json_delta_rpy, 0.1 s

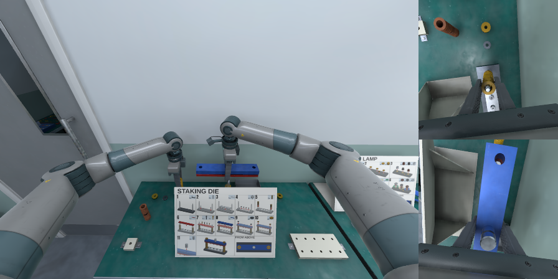R 655 -91 1023, 0 0 -100, 100 -2 0, 50. L 659 152 949, 0 0 -100, 100 0 0, 31. Base. Camera 149 -1 1554, 83 -1 -55, -1 -100 0

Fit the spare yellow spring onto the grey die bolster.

{"right": {"grip": 0.31}, "left": {"position": {"x": 0.1, "y": 0.0, "z": -9.7}, "grip": 0.21}}
